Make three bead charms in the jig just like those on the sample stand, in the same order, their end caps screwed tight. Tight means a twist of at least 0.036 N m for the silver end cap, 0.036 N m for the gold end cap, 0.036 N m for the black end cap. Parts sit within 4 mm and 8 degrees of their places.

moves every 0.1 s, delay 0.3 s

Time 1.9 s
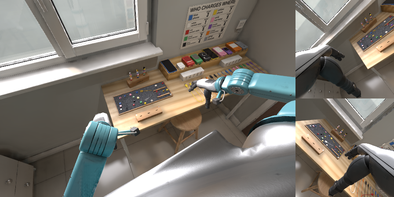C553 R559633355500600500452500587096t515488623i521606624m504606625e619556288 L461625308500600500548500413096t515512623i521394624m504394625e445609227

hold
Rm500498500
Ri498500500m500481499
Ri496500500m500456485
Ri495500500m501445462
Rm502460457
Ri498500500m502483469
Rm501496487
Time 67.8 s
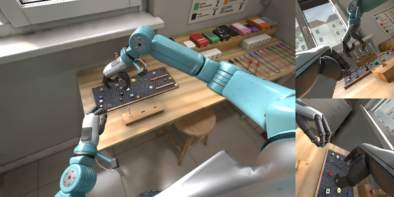C553 R471606345500600500400500501040t518512622i514589625m506543574e561574324 L460614319511559580517578440002t515462624i521445625m504444625e434609197

hold
hold
Rt500499500
hold
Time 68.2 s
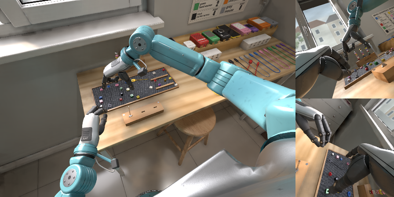C553 R471606345500600500400500501069t516490624i515605624m506543574e561574324 L460614319511559580517578440002t515462624i521445625m504444625e434609197

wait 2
Rt500502501i500499500
R500502500t500511502i500494502
R500505499t500516501i500489501
R500508499i500485501
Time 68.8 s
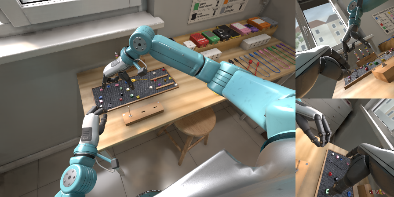C553 R471606345500600500400500501072t515488623i516606624m506543574e561574324 L460614319511559580517578440002t515462624i521445625m504444625e434609197

R500510499t500510500i500488500
R500512500t500511500i500489500
R499515501t500514500i500487500
R499515501t500512500i500488500
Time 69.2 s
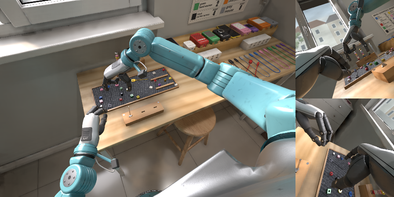C553 R471607345500600500400500501051t516502625i516594625m506543574e561575323 L460614319511559580517578440002t515462624i521445625m504444625e434609197

R500515500t500510500i500488500
R500514499t500509500i500488500
R500514499t500509500i500490500
R500513499t500503500i500495500
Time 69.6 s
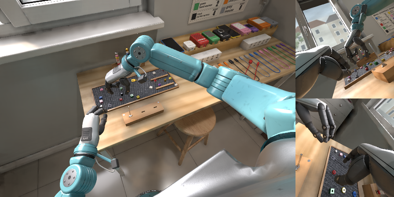C553 R471614345500600500400500501028t515518625i516577625m506543574e561577322 L460614319511559580517578440002t515462624i521445625m504444625e434609197

R500513499t500504500i500497500
R500511500t500502499i500497499
R500509500t500506498i500493498m500500497
R500505501t500501500i500499500m500501500
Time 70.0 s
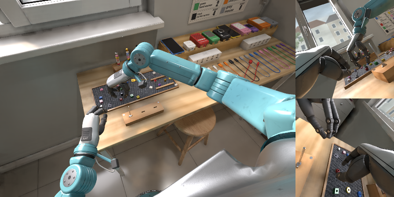C553 R471619345500600500400500501014t515526625i516566626m506543574e561579321 L460614319511559580517578440002t515462624i521445625m504444625e434609197

R500503501t500503500i500498500m500500499
Rt500504499i500497499m500500497
R500500500500500499500t499499500i499502500m500500501
hold
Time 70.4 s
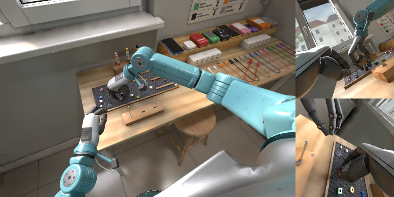C553 R471623345500600500400500501009t515529624i516563625m506544573e561581320 L460614319511559580517578440002t515462624i521445625m504444625e434609197

Rt500497501
hold
R500501500
R501503500
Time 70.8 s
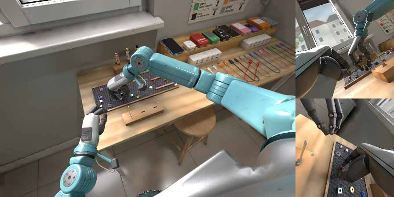C553 R471623345501600500400501501009t515530624i515563625m506544573e560580320 L460614319511559580517578440002t515462624i521445625m504444625e434609197

R501504501
R501504501
R500503500
R500502500
Rt500503500i500499500
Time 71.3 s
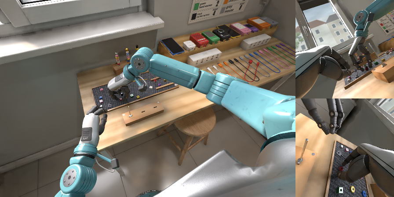C553 R471624345501600500400501501011t515529624i515564625m506544574e561581320 L460614319511559580517578440002t515462624i521445625m504444625e434609197

Rt500505500i500497501
hold
Rt500505500i501496500
Rt500504500i501494500
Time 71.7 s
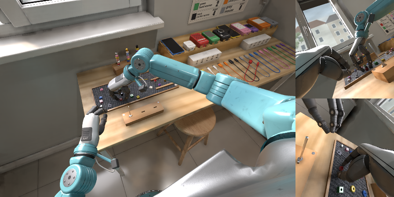C553 R471624345501600500400501501010t515529624i515564625m506544574e560581319 L460614319511559580517578440002t515462624i521445625m504444625e434609198

Rt500504500i501493500
Ri500496500
Rt500503499i501495498
R501499500t500507497i501492496m500500497
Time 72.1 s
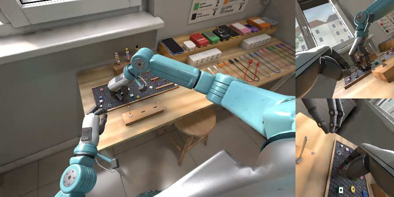C553 R471624345500600500400500501003t515535624i516561626m506544574e560581319 L460614319511559580517578440002t515462624i521445625m504444625e434609198

R501494500t501508497i502491496
R501484499t501509497m500500497
R502475498i501493498m500500497
R505471493m500500497
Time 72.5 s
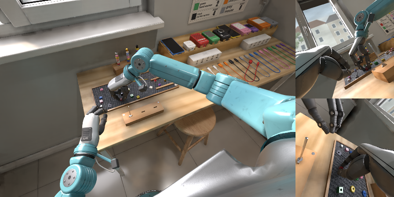C553 R471624345501600500400501501001t515535624i516558625m506544572e561581319 L460614319511559580517578440002t515462624i521445625m504444625e434609198

R508471487m500500497
R511471481500500500500
R512472477i501492498m500500497e516490504
R514474475
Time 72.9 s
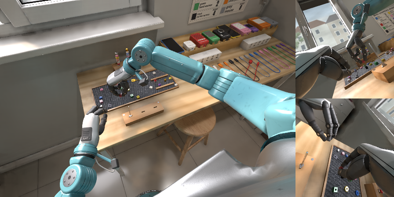C553 R472615344501600500400501501001t515536624i516559625m506544569e562578321 L460614319511559580517578440002t515462624i521445625m504444625e434609197

R515478473
R515485472m500500497
R514494474
R511500479
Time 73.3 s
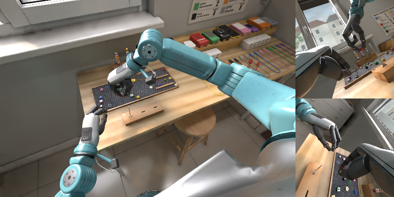C553 R478602333500600500400500501001t515536624i516558626m506544566e569575323 L460614319511559580517578440002t515462624i521445625m504444625e434609197

R508503486
R505504492
hold
R501501499
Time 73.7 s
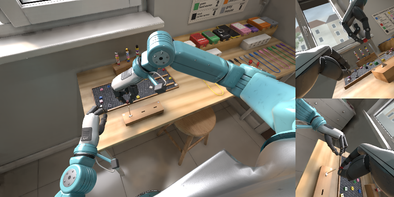C553 R483600323500600500400500501001t515536624i516558626m507544563e575574321 L460614319511559580517578440002t515462624i521445625m504444625e434609197

hold
R500500500
hold
R498501500
R497501499
R498502499
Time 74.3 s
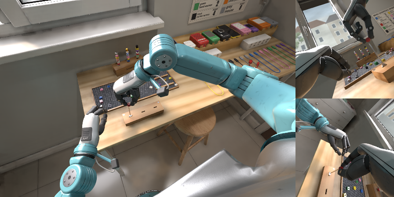C553 R484601322501600500400501501001t515536624i516558626m507544563e576575320 L460614319511559580517578440002t515462624i521445625m504444625e434609198

R500503499
R500505500
R500505500
R500505500
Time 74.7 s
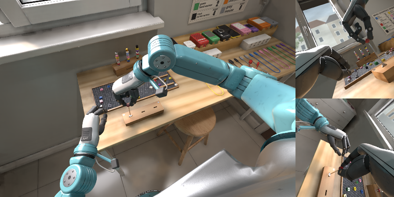C553 R484601322501600500400501501001t515536624i516558626m507544563e576575320 L460614319511559580517578440002t515462624i521445625m504444625e434609197

R500504500
R500502500500501500500
hold
hold
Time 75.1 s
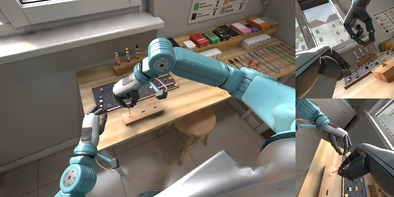C553 R484603322501600500400501501001t515536624i516558626m507544563e576576320 L460614319511559580517578440002t515462624i521445625m504444625e434609197

Rt501507498i501494498m500501499
Rt500502499i500498499m500501500
Rt500499500i500501500m500499500
Rt500499500i500501500m500499500
Rt500498500i500502500
Rt500498500i499502500
Rt500497500i499503500
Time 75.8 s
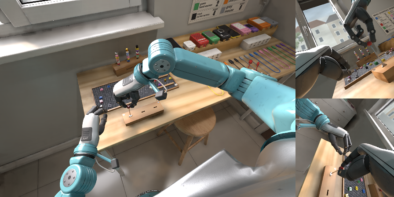C553 R484603322501600500400501502003t515534624i516560626m507544563e576576320 L460614319511559580517578440002t515462624i521445625m504444625e434609197

Ri499503500m500500502
Ri500502500m500499507
Rt500499500
Rm500500504
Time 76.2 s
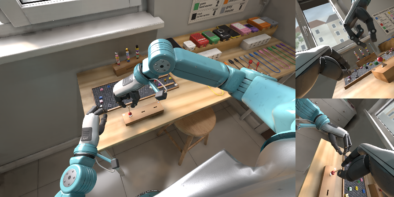C553 R484603322501600500400501502007t515532624i515562626m507544563e576576320 L460614319511559580517578440002t515462624i521445625m504444625e434609197

Rm500500502
Rm500500502
hold
Rm500500502
Rm499500502
R500497500m499500502
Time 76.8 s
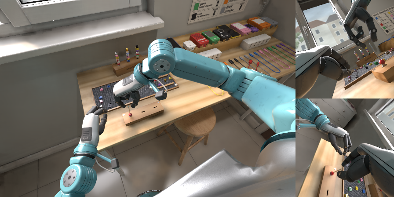C553 R484603322501600500400501502008t515530624i515564626m507543571e576576320 L460614319511559580517578440002t515462624i521445625m504444625e434609197

R501491501m500501502
R505490508500502500500
R511494518500507500500
R516499528500512500500
R518501533500515500500
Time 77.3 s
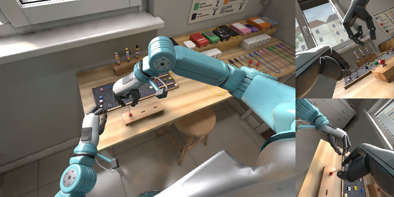C553 R484601322501600500400501502008t515530624i515564626m506543573e576575320 L460614319511559580517578440002t515462624i521445625m504444625e434609197

R518502534500517500500
R518503533500517500500
R518506533501516500500
R519509534501515500500
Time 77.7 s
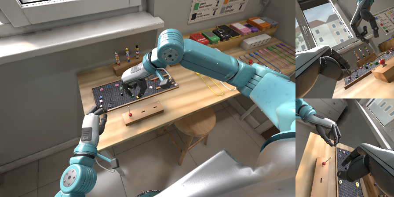C553 R490601334501600500402501520009t515530624i515564626m507544574e581573320 L460614319511559580517578440002t515462624i521445625m504444625e434609197

R518512533500515500500
R516515532500514500500
R514520529501513500500
R514525526501512500500
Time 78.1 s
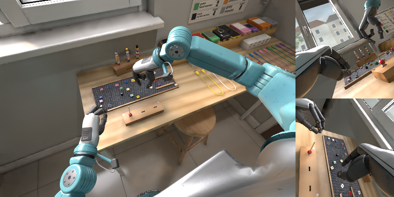C553 R498603348500600500409500541009t515530624i515564626m507544574e587571318 L460614319511559580517578440002t515462624i521445625m504444625e434609197

R512527520501510500500
R508528513500507500500
R503525506
R500519502501501500500
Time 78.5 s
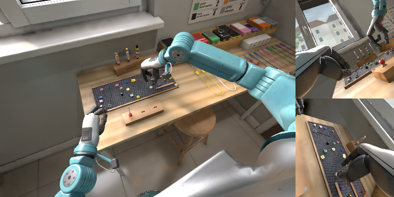C553 R504612360500600500418500557009t515530624i515564626m507544574e589572316 L460614319511559580517578440002t515462624i521445625m504444625e434609197

R499512501
R500506500
R500502500500500500500
hold
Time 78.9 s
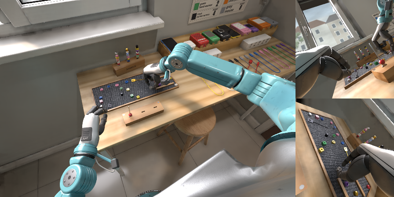C553 R505622362500600500421500561009t515530624i515564626m507544574e589576314 L460614319511559580517578440002t515462624i521445625m504444625e434609197

hold
R500502500
R500504500
R500505500
R499505500
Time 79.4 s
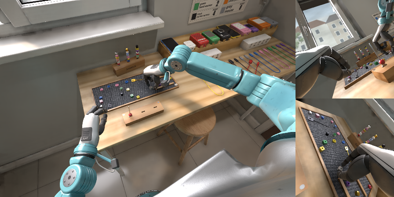C553 R505623362500600500421500561009t515530624i515564626m507544574e588576313 L460614319511559580517578440002t515462624i521445625m504444625e434609197

hold
hold
Rt500502500i500497500
Rt500504500i500495500
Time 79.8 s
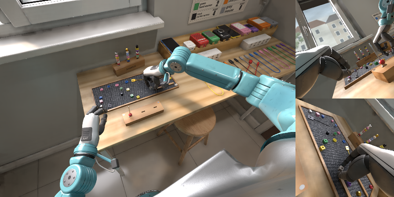C553 R505624362500600500421500561008t515530624i515563626m507544574e588577313 L460614319511559580517578440002t515462624i521445625m504444625e434609198

Ri500495500
Rt500504500i501493500
Rt500504500i501493499
Rt500504500i501493499
Rt500503499i501494498
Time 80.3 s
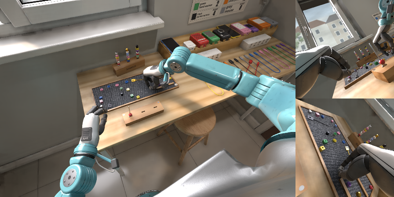C553 R505624362500600501421499561003t515534624i515560626m507544574e588577313 L460614319511559580517578440002t515462624i521445625m504444625e434609198

Rt501507498i502491497m500500497
Rt501507497i502490496
Rt501509497i502490497m500500497
Rm500500497
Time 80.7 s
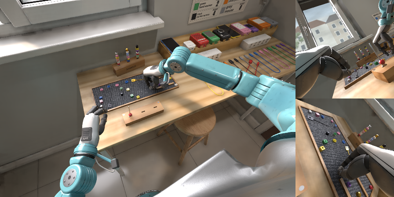C553 R505624362500600501421499561001t515535625i516558626m507544574e588577313 L460614319511559580517578440002t515462624i521445625m504444625e434609198

Rt501508498m500500497
Rm500500497
hold
R501500499t501509498i501491497m500500497
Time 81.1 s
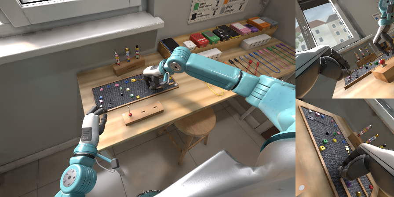C553 R505624362500600501421499561001t515535624i517557626m507544570e588577313 L460614319511559580517578440002t515462624i521445625m504444625e434609198

R501495500
R500487500
R498478498500499500500m500500497
R496475493500497500500
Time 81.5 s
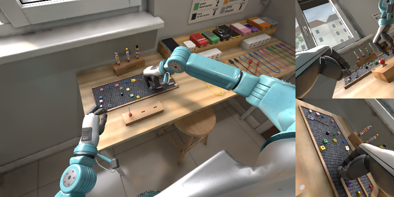C553 R505624362500600500421500561001t515535624i517557626m507544567e588577313 L460614319511559580517578440002t515462624i521445625m504444625e434609198

R493475486500495500500
R490478480500492500500
R487481476499491500500
R485484475499490500500
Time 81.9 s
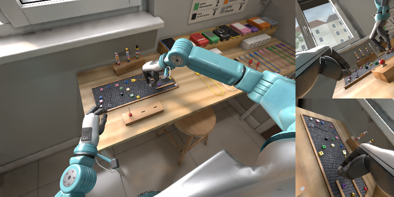C553 R504615360500600500419500559001t515535625i516557626m507544563e589575315 L460614319511559580517578440002t515462624i521445625m504444625e434609197

R485485475499489500500
R486486475500488500500
R486486474500488500500
R485488473499487500500
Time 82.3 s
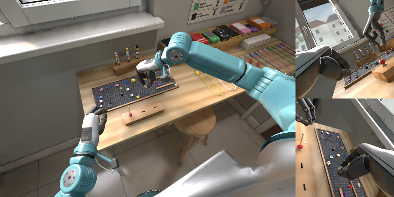C553 R499607350500600500412500548001t515535625i516557626m507544563e588573316 L460614319511559580517578440002t515462624i521445625m504444625e434609197

R484489471499487500500
R484491471500487500500
R484494470500488500500
R485497471499489500500
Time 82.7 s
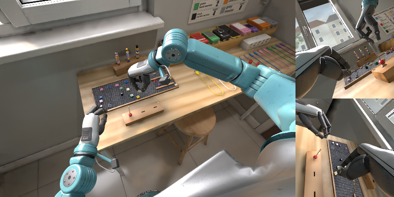C553 R493602339500600500405500531001t515535625i516557626m507544563e584573318 L460614319511559580517578440002t515462624i521445625m504444625e434609198

R487501473499491500500
R490503479499494500500
R493504486500496500500t502509497m500501500
R497503493
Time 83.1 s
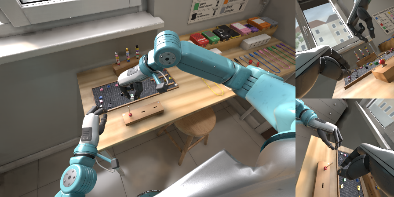C553 R486600327500600499401500515001t515535625i516557626m507544563e579574320 L460614319511559580517578440002t515462624i521445625m504444625e434609198

R499501497
hold
hold
R499501501
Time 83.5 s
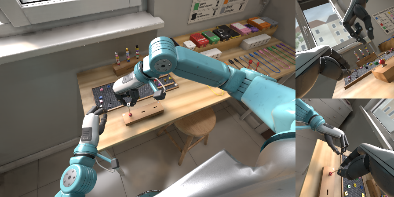C553 R484601322500600500400500510001t516535624i516557626m507545563e576576319 L460614319511559580517578440002t515462624i521445625m504444625e434609197

hold
R499502501
R500503500
R500504500
R500504500
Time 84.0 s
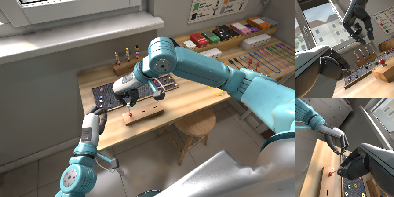C553 R484601322500600500400500510001t516535624i516557626m507545563e576576319 L460614319511559580517578440002t515462624i521445625m504444625e434609197

R500504500
R500503500
hold
hold
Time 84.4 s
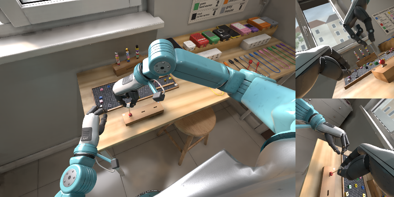C553 R484603322500600499400500510001t516535624i516557626m507545563e576577319 L460614319511559580517578440002t515462624i521445625m504444625e434609197

hold
Rt500505499i500496499
Rt499500500i500499500
Rt500499500i500501500
Rt500498500i500501500
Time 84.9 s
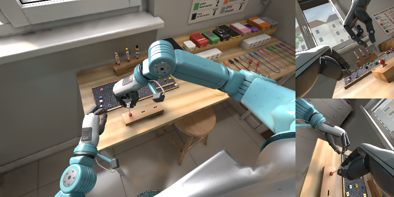C553 R484603322500600499400500510001t516535624i516557626m507545563e576577319 L460614319511559580517578440002t515462624i521445625m504444625e434609197

Rt501498500i500502500
Rt501497500i500503500
Rt500496500i499506499m500498503
Rt499498500i499504499m500498505
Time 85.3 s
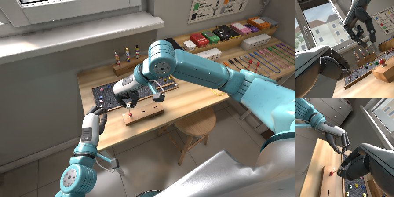C553 R484603322500600499400500510004t515533625i516559626m507545563e576577319 L460614319511559580517578440002t515462624i521445625m504444625e434609197

Rm500499508
hold
Rm499500504
Rm499500502
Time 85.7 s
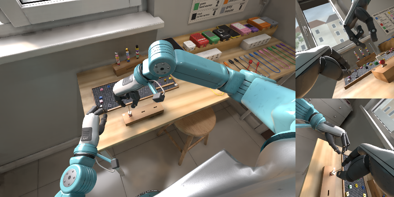C553 R484603322500600500400500510009t516529625i515563625m507543566e576577319 L460614319511559580517578440002t515462624i521445625m504444625e434609197

Rm500500502
hold
Rm500501502
hold
R500495501
R502490503
R506491511500497500500
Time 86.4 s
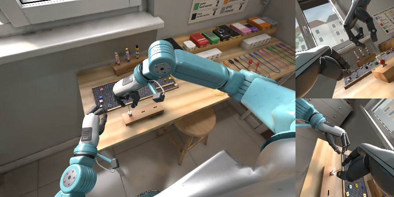C553 R484603322500600500400500510009t515529625i515564625m506543574e576577319 L460614319511559580517578440002t515462624i521445625m504444625e434609197

R511497520500495500500
R515500528500493500500
R517501531500491500500
R517500534500490500500
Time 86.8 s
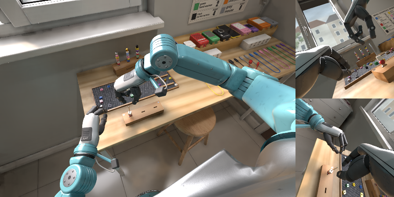C553 R485601325500600500400500507010t515529625i515564625m506544574e577575320 L460614319511559580517578440002t515462624i521445625m504444625e434609198

R517500535500490500500
R517500534500491500500
R517501533500491500500
R517505532500491500500
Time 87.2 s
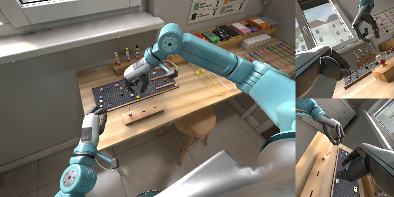C553 R491601336500600500400500496010t515529625i515564625m506544574e581571321 L460614319511559580517578440002t515462624i521445625m504444625e434609198

R516508532500492500500
R516511530501492500500
R517513529501492500500
R517514529501492500500
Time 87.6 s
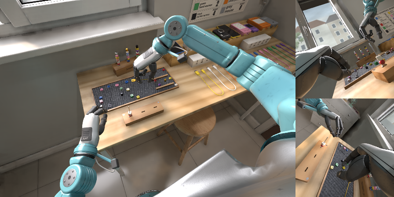C553 R498601350500600499401500483010t515529625i515564625m506544574e581569322 L460614319511559580517578440002t515462624i521445625m504444625e434609198

R516517528500492500500
R514521526500493499500
R511524523501494499500
R508526516501495500500
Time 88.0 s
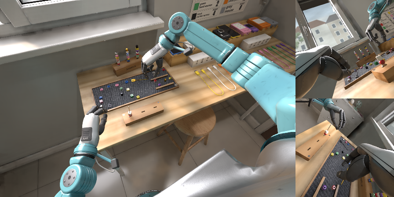C553 R505607363499600499404499472010t515529625i515564625m506544574e577568324 L460614319511559580517578440002t515462624i521445625m504444625e434609197

R505526508
R502521503
R500514500501500499500
R500508499
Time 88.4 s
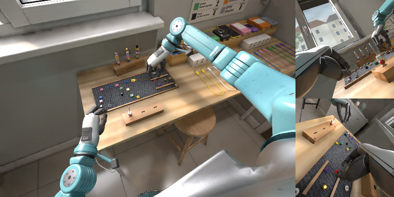C553 R510618372499600499407499463010t515529625i515564625m506544574e569568326 L460614319511559580517578440002t515462624i521445625m504444625e434609197

hold
hold
hold
R499500500
